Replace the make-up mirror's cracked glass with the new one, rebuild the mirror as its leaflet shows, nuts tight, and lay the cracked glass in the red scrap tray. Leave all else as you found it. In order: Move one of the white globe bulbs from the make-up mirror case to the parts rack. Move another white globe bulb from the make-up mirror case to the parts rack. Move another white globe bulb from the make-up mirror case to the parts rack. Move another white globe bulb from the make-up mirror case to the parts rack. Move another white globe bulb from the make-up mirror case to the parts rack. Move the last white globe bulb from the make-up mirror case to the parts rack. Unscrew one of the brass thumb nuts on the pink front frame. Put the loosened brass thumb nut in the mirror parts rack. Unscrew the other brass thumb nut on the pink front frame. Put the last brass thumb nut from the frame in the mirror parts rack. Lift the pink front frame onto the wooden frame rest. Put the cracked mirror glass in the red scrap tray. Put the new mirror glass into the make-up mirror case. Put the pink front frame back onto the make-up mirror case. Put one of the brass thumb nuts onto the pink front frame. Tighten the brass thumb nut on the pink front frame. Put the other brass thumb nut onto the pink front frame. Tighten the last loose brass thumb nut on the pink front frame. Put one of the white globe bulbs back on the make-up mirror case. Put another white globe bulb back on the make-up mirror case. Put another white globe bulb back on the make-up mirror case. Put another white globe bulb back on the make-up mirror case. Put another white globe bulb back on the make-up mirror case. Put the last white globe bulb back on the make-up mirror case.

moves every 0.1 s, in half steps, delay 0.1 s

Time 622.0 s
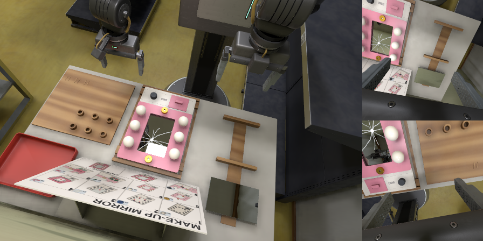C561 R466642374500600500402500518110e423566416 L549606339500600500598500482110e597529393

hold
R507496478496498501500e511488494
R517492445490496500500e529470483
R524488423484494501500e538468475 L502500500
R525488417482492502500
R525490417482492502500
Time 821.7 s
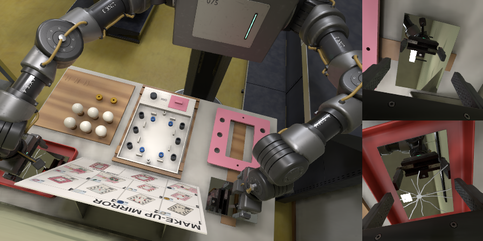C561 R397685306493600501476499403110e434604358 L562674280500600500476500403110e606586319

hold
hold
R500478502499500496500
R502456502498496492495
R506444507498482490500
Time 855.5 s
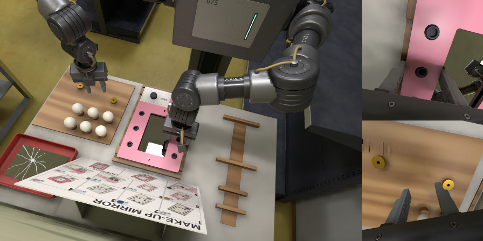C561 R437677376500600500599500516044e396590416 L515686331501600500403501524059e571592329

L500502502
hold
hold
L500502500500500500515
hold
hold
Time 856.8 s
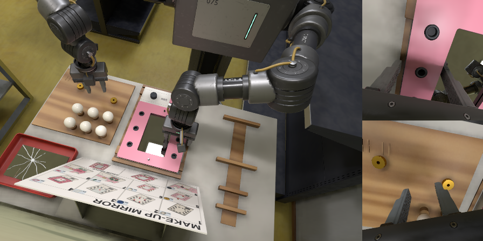C561 R437677376500600500599500516044e396590416 L515685332501600500403501524074e571591329

L504440499
L512432497
L530432498e536444496
L553442499e554432494
L575462498
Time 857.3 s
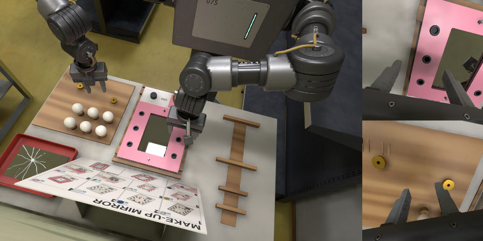C561 R436677376500600500599500516044e396589416 L521668331501600500403501524074e579577328

L587480495
L590490493e586482479
L590492493
L589492495
L589494497
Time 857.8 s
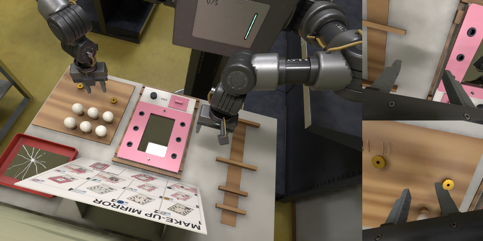C561 R437677376500600500599500516044e396590416 L545665330500600500403500524074e602572323

L589494497
L591494497
L589494495e587490506
L587496495
L581496497
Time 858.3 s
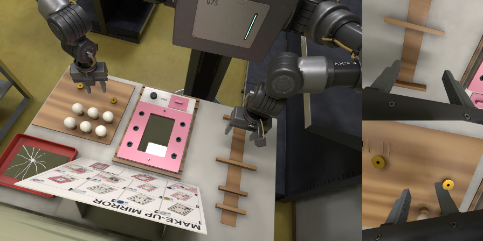C561 R437677376500600500599500516044e396590417 L569663329500600500403500524074e626570324

L575496496
L567494498
L555494498
L531496500
hold
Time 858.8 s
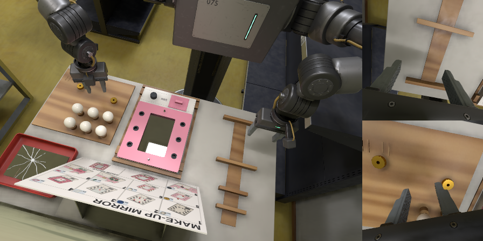C561 R437677376500600500599500516044e396590417 L585662328500600500403500524074e642571327

hold
hold
R508502498500486500500
R514506497500472500500
R516508497500466500500
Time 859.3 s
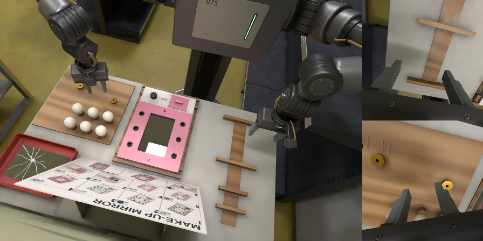C561 R438678376500600501597500526044e397590415 L585662328501600500403501524074e642571327

R514508497500466500500
R514508497500466500500 L500500500
R516506499500466500500
R516506499500466500500e504494483
R514508497500468500500
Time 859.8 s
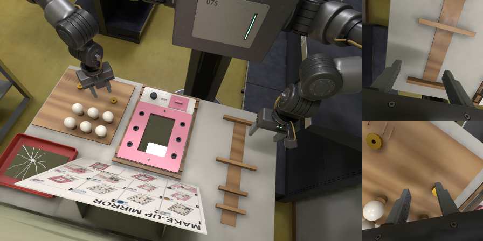C561 R442680375500600501583500555044e398589410 L585662328501600500403501524074e642571327

R514508497500466500500
R516508499500466498503
R516506497500466498500
R514506497500468500500
R514506497500468500496
